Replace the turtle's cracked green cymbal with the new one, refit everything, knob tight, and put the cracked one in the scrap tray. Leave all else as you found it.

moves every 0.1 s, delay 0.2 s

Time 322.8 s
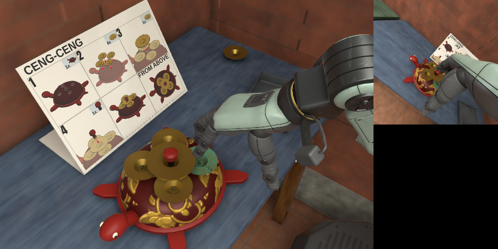C545 R520620347498600501415498552115t519487648i527625649m505626650r484626645e603622365

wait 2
Ri501500500m501500500r500488501
Ri502500500m502500500r500451492
Ri503500500m502500500r502429465
Rm502500500r503439437
Rr503470444
Rr501494468
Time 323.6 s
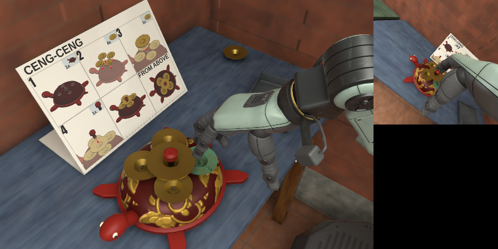C545 R520620347499600501415498552115t519487648i529625649m507626650r483578637e603622365

hold
hold
R500497500
R500490500e500491500
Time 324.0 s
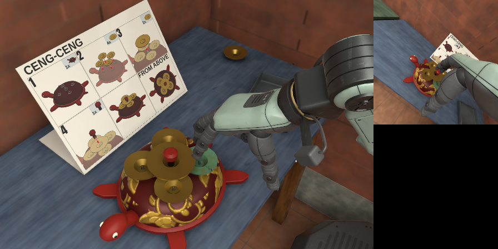C545 R520620347499600501415498552115t519487647i530625649m508626650r486548581e603622365

R500484500e501483501
R500482500e502481501
R501487500e501486501
hold
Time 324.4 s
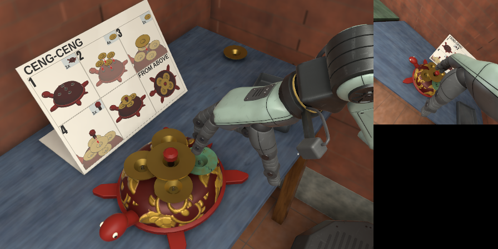C545 R519616347498600500415498552115t519487647i530625649m508626650r486548580e602618364

hold
hold
hold
hold
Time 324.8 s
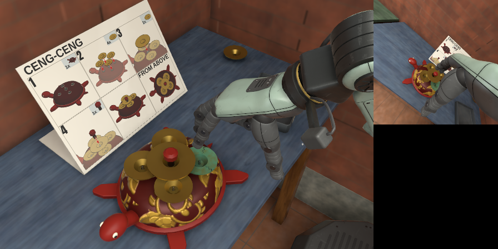C545 R520613347499600501415499552115t519487647i530625649m508626650r486548580e603615365

R494504507500506500500t500502501i500496501m500498500
R487509515500513500500t500505501i500495501m500494500
R482513520500518500500t500509501i500493501m500491500
R480515523500520500500t500507501i500494500m500495500
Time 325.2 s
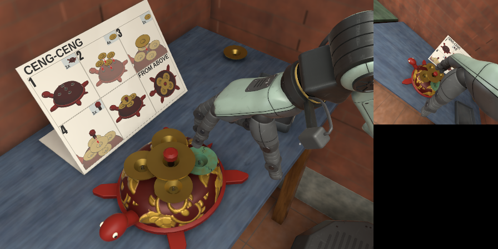C545 R519614348499600501416498555115t519487648i530624649m508625650r486548580e602615365

R480516524500521500500t500508501i500492500m500494500
R481516523500520501500t500507500i500491499m500494500
R481515522501520501500t500506500i500490500m500491500
R480516522501520500500t500504499i501490500m500490500
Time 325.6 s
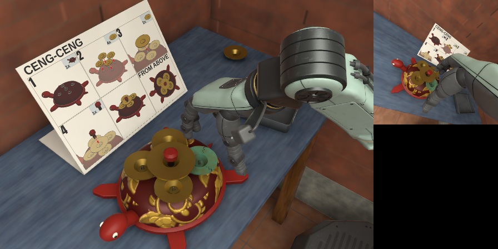C545 R510620358500600500436499577102t520495649i530615650m508618650r486548580e597612366

R480517522500520500500t500503498i501490500m500489500
R480518522500521501500t500506499i500490500m500489500
R480518521501521501500t500509500i500490500m500489500
R481518521501521500500t500510500i500495500m500489500
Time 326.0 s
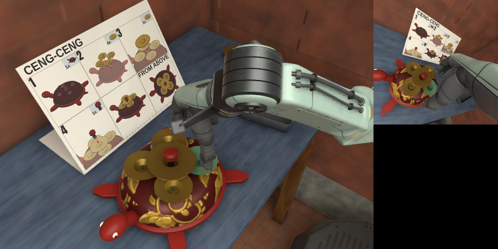C545 R502628367500600501463499593082t520503649i531602650m508606650r486548580e589608367

R483520520500522500500t500511500i500495500m500494500
R484522519500522501500t500510500i500495500m500495500
R489522515500518501500t499500500i500499500m500499500
R494521509500512501500t501512499i499492499m500491498r500500498
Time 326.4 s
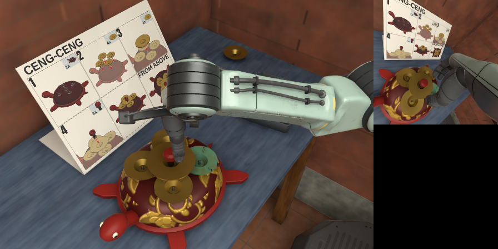C545 R493636376501600502495498600060t520514649i531593650m508593650r486548580e578600369

R498514504500506501500t500501500i500499500m500498500r500500499
Rt500504500i500499500
Rt499500500r500500501
R500500500500500500500
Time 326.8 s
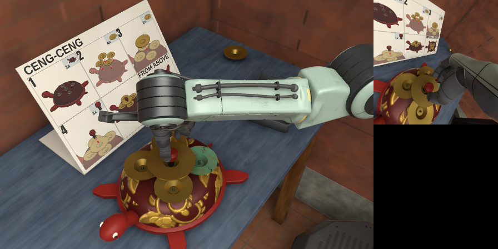C545 R490645381500600502515498599044t520523648i530587650m508587649r486548579e572594370

R500500500
Rt500501500
R500505500500503500500
R500512500500507500500
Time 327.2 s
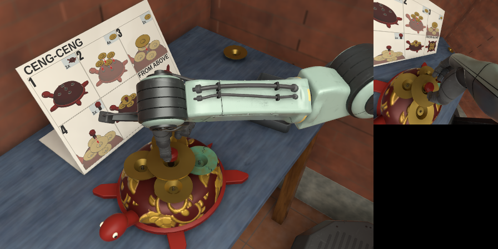C545 R490645381500600502516498599047t519523648i531589650m508589650r486548580e572594370

R500514500500511500500
R500513500500514500500
R499510500500516500500
R499509500500516500500
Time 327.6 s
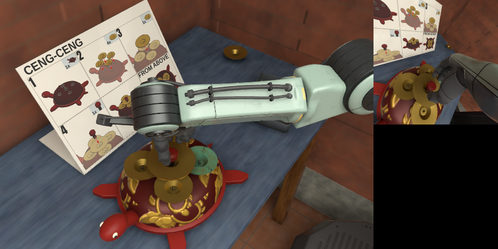C545 R490649381500600502525498597046t519524649i531589650m508589650r486548580e569590370

R500506501499511500500t500504500i500496500m500496500
Rt500507500i500493500m500493500
R500500500500501500500t500510500i500490500m500490500
Rt500511500i500489500m500489500
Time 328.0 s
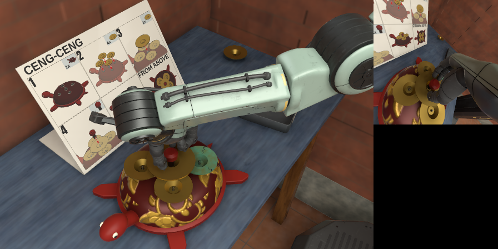C545 R489654381501600502545498589045t519524649i531588650m508588650r486548580e561579369

Rt500501500i500499500m500499500
Rt501509498i499496499m500496498r500500498
Rt502523492i498490496m500490495r500500496
Rt504535486i498483494m499483492
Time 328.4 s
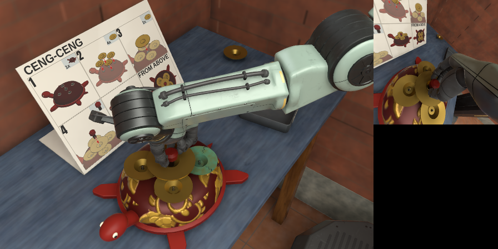C545 R489654381501600502546498589028t519532649i531579650m508580651r486548580e561578369

R500499501500495500500t504533487r500500496
R501499501500487500500t504534487i498482494m499482493r500500497
R501499501500481500500r500500497
R501499501500480500500t503533487r500501497
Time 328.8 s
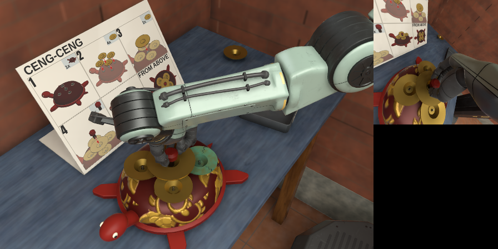C545 R489654380501600502543498590024t520535648i531578649m507579649r486549576e562580369

R501499501500477501500r500501497
R501500501500473501500
R501500501500470500500t502534487i497483495r500501497
R500500501500467500500
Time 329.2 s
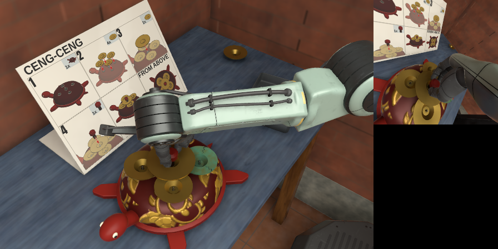C545 R489654381500600501514499599024t521535648i531577649m507578649r486549572e573594370

R500500501500464501500
R501500501500462501500r500501498
R500500501500461501500
R500500501500462501500
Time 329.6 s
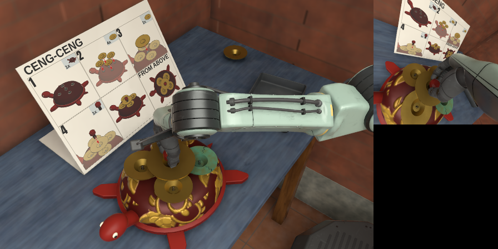C545 R490654381500600501465499594024t520535648i531577650m507578649r486550569e587607374

R500500501500463501500
R499500501500464500500
R499500501500466500500
R499500501499467501500
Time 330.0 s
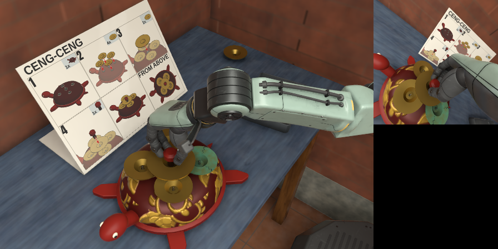C545 R490654381499600501420499559024t520535648i531577650m507578649r486551567e599616380

R499500501499467501500
R499500501499467500500
R498500501499468500500
R498500501499468500500t501534486
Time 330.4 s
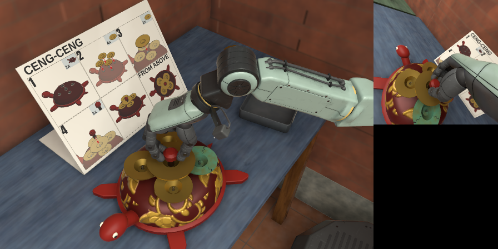C545 R490654381499600500401498512024t520535648i531577650m507578649r486551567e603618386

R498500500499467500500
R498500500499467500500
R498500500499466500500
R498500500499464500500
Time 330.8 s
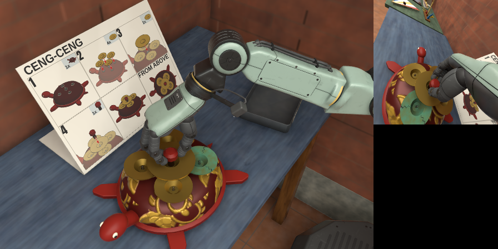C545 R490654381499600500407499464024t520534648i531577650m507578649r486551567e599616391

R498500500499463500500
R498500500499464500500
R498500499500464499500
R498500499500465499500
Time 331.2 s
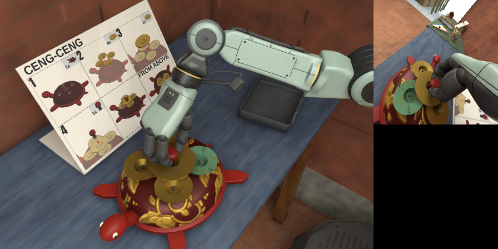C545 R489654382499600499438498421024t520534648i531577650m507577649r486551567e589609396

R498500499499469499500
R498500499499474499500t500535486m501485494
R498500499500477500500
R498500499500478500500
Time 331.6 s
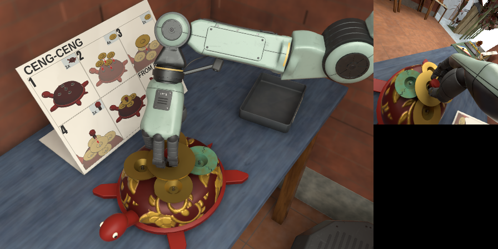C545 R489654382500600499485498401024t520534648i531577650m507577649r486551567e574597399

R499500498500480500500t500523492i498489496m500490496
R499500498500487499500t500506499i499497499m499497499
R499500498500493499500t500499500i500501500m499500500
Rm500501500
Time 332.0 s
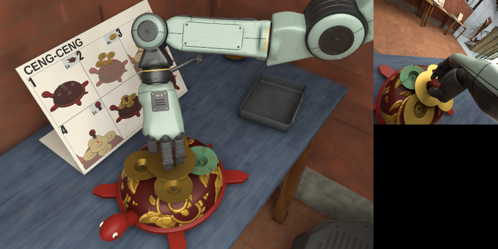C545 R489654381500600498518498402024t520534648i531577650m508578649r486551567e563584399

Rt499500500i500501500m500501500
Ri500501500m500502500
Rt499498499i500504500m500504500
Rt499494499i499508500m500508500r500498504
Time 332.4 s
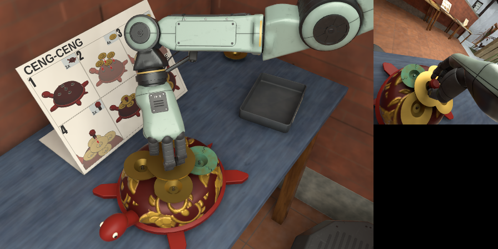C545 R489654381501600498524498403029t521531649i532578650m507579649r486551567e560580399

Rt499493499m501506500r500497507
Rt499496500r500497508
R500500500500503500500t500499501r500499507
R500500501500511500500t500501501r500500505
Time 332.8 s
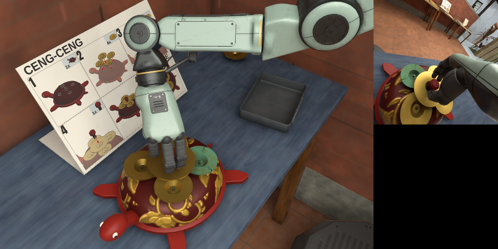C545 R489654381501600498524498403042t520525648i531586650m508586649r486549572e560580399

R500501501500518500500r500501504
R501501500500521500500
R501500500500521500500r500500501
R500500500500522500500
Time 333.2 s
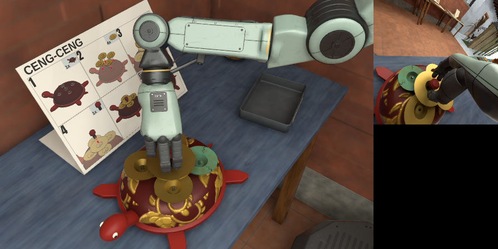C545 R488654381501600498505498400042t520525649i531587650m508586649r486548579e565587399

R500500500500527500500
R500501500500532501500
R501500501500534501500
R501500500500535500500
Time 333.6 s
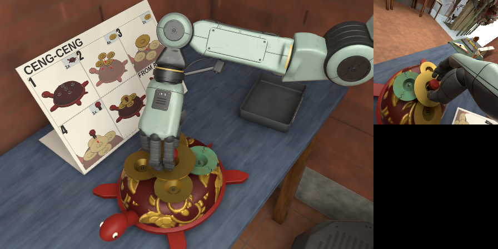C545 R489654381500600499467499406042t520525649i531587650m508586649r486548579e577600399

R500500500500536500500
R500500499500536501500
R500500499501535501500
R500501500501534500500
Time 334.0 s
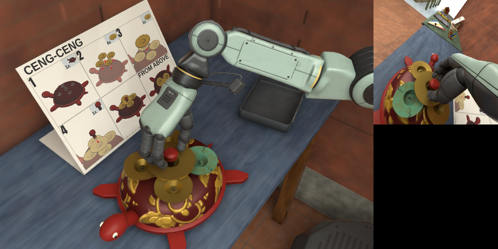C545 R489653382500600498423499437042t520525649i531587650m508586649r486548579e591611395

R500501500500533500500
R500501499501532500500
R500501499501532500500
R499500500501532500500
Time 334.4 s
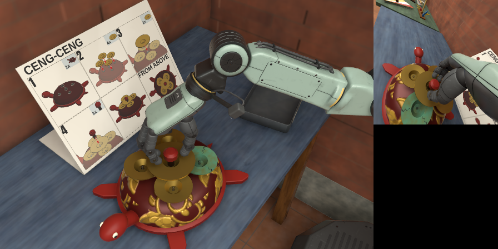C545 R489654382499600498401499483042t520525649i531587650m508586649r486548579e601617390

R500501500501532500500
R500500500501533500500
R500501500501534499500
R500501500501534499500
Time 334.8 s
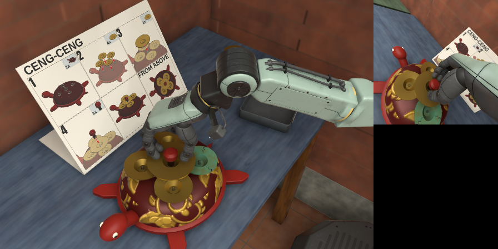C545 R490654382498600499405499532042t520525649i531587650m508586649r486548579e603618385

R499500499501536499500
R500500499501537499500
R500500499501538499500
R500500500501538499500
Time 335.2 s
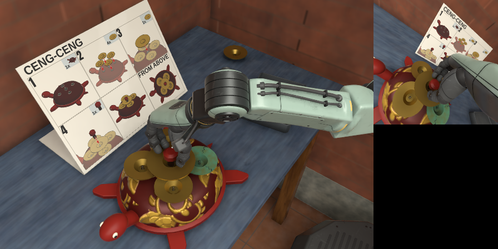C545 R490654381498600500435499576042t520525649i531587650m508586649r486548579e597614379

R500499500501538498500
R500499499501537498500
R500499499501532498500
R500500500500526499500
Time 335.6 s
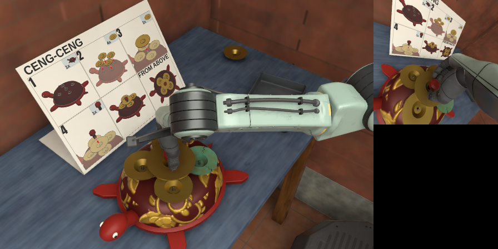C545 R490654381498600501487499599042t520525649i531587650m508586649r486548579e584605373

R500499500500525499500
R500499500500524499500t500501500m500499500
R500498500500520499500t500505500i500496500m500496500
R500499500500515499500t500508500i500493500m500492500
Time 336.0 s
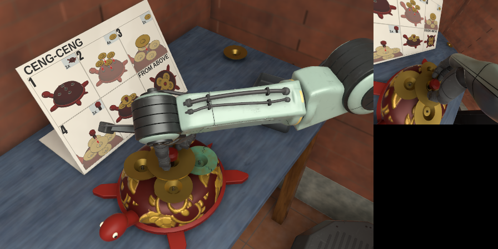C545 R490654381500600502529498596042t520525649i531587650m508586649r486548579e570591370

R500499500499508500500t500511500i500490500m500490500
Rt500504500i500496500m500497500
R501500501500500500500t500506499m500498499r500500499
Rt501516495i499495498m499494497r500500497
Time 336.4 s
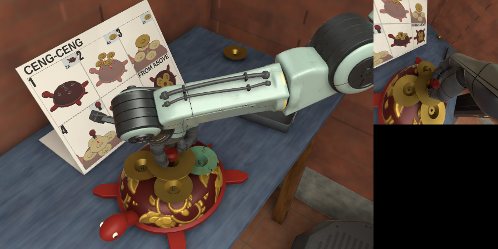C545 R489654381500600501546499589028t520532649i531579650m508580650r486548579e561580369

Rt502526491i498490497m499489495r500500496
R500500500500499500500t503529490i498489496m499488495
R500499501500492500500i498488496r500500497
R501499501500484500500t503529490i499486496m500486495r500500497
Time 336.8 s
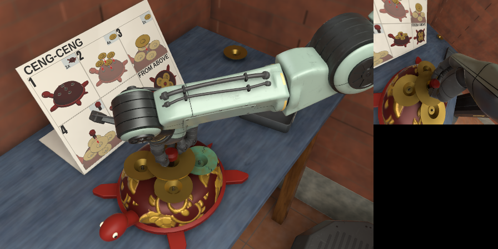C545 R489654380500600502546498589026t520534648i530579649m508579649r486548576e561580369

R501499501500481500500r500500497
R501499501500480500500r500501497
R500499501500479500500t502530489r500501497
R500499501500474500500
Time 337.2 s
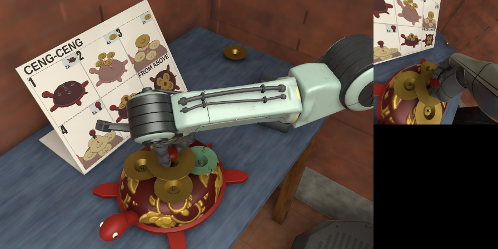C545 R490654381500600501525499597025t521534648i531578649m508578649r486548573e568589370

R500500501500469501500r500501497
R501500501500465501500
R500500501500463501500
R500500501500461501500t501530489r500502499
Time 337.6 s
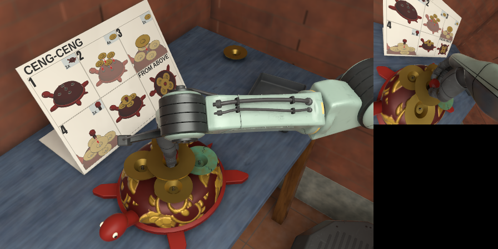C545 R490654381500600501483499599025t520535648i531578649m508578649r486550569e580602372

R500499501500461501500
R500499501500462500500
R500500501500463500500
R499500501500465501500
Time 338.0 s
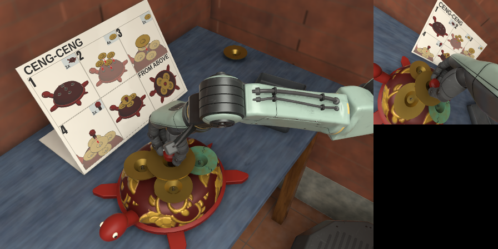C545 R490654381499600501432499573025t520535648i531578649m508578649r486552568e595613377

R499499501499466501500
R499500501499467501500
R499500501499468501500
R499499501499468500500
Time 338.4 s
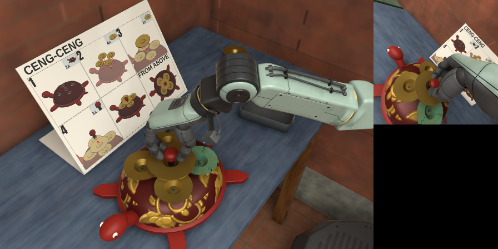C545 R490654381499600501404499528025t520535648i531578649m508578649r486552568e602617383

R499500501499467500500
R499500500499467500500
R499500500500467500500
R499500500500466500500
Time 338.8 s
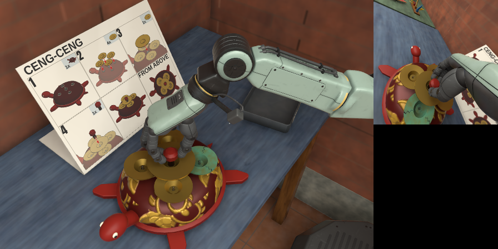C545 R490654382499600500402499480024t520535648i532578649m508578649r486552568e602617389

R499500500499465500500
R498500500499464500500
R498500499499463499500
R499500499499463499500
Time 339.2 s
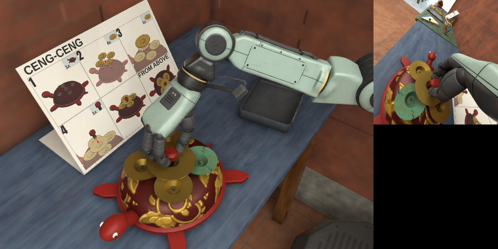C545 R489654382499600499425499434024t520535648i532578649m508578649r486552568e594613394

R499500499499463499500
R499500499500464500500
R499499499500469500500
R499499499500475499500
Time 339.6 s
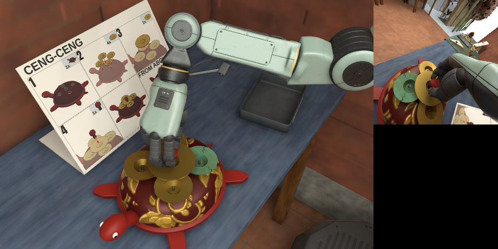C545 R489653382500600499471499404024t520535648i532578649m508578649r486552568e580603398

R499500499500477499500
R499500499500477500500t501528490
R500499498500482500500t500514496i499494498m500494498
R500499498500489499500t500499500i499500500m500499500
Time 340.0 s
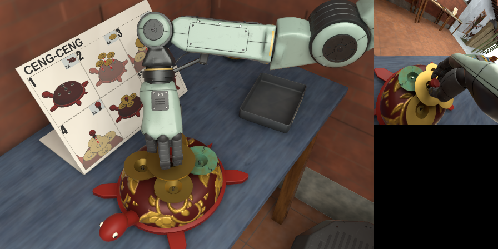C545 R489653382500600499510499400024t520535648i532578649m508578649r486552568e567589399

Ri500501500m500501500
R500499499500499500500i500501500
Rt499501500i500501500m500502500
Rt499500500i500502500m500502500
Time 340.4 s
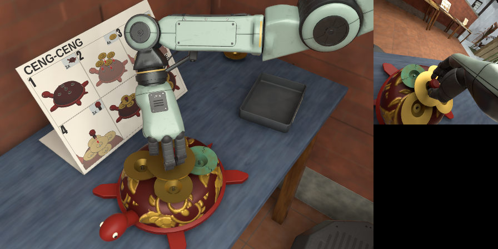C545 R489653381501600499523498403029t521532649i531579649m508579649r486552568e561580399

Rt499496499i500505500m500505500r500499501
Rt499493499i500507500m500506500r500498505
R500500500t499493500r500499506
Rt500497501i499503501r500499506
R500500501500505500500r500499506
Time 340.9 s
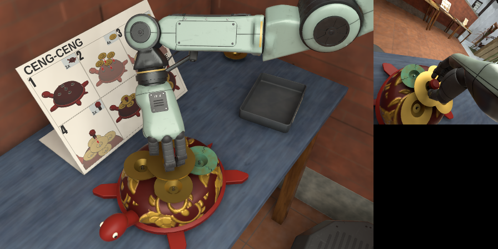C545 R489653381501600499524498403037t520528648i532584649m508584649r486551569e561581399

R500500500500514500500r500498505
R501501500500520500500t500501500r500499504
R501500500500522500500
R501500500500522500500
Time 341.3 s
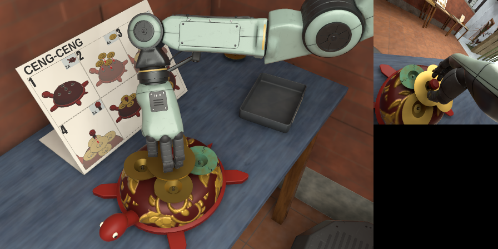C545 R488653381501600499514499401043t519525649i531587650m508586649r486549577e564585399

R500501500500524500500r500500501
R500501500500530500500
R501500500500534500500
R501500499500535501500
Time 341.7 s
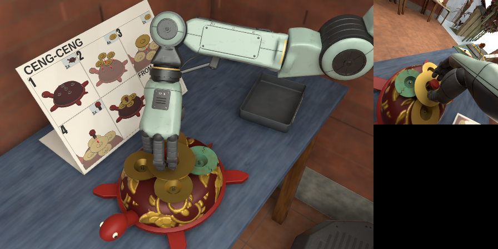C545 R489653381500600499479499402042t519525649i531587650m508586649r486549579e575598399

R500500499500536501500
R500501499500536500500
R500501500500535500500
R500501500500534501500
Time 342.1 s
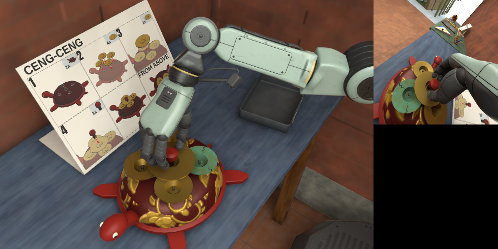C545 R489653382500600499432499427042t519525649i531587650m508586649r486549580e590610395

R500500499501533501500
R501500499501533500500
R501501499501532500500
R500501500501532500500
